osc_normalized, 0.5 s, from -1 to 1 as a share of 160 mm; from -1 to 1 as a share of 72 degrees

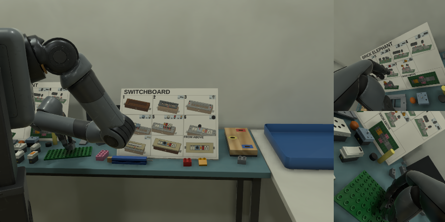R 466 -232 805, -6 -21 -98, 98 -22 -1, 21, tips 17 28 123, 25 63 123, 6 69 125, -14 43 56. L 604 -58 1044, 0 0 -100, -100 0 0, 96, tips 17 13 122, 29 -106 123, 6 -107 125, -18 -107 121. Base. Camera -830 -177 1286, 89 -36 -27, -38 -92 -3

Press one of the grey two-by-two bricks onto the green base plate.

[0.003, 0.006, -0.015, 0.001, -0.005, 0.007, 0.86, -0.003, -0.044, 0.016, -0.001, 0.029, 0.009, 0.000, 0.020, 0.010, 0.000, 0.000, 0.000, 0.000, 0.000, 0.000, 0.000, 0.000, 0.000, -1.00, 0.000, 0.000, 0.000, 0.000, 0.000, 0.000, 0.000, 0.000, 0.000, 0.000, 0.000, 0.000, 0.000, 0.000, 0.000]
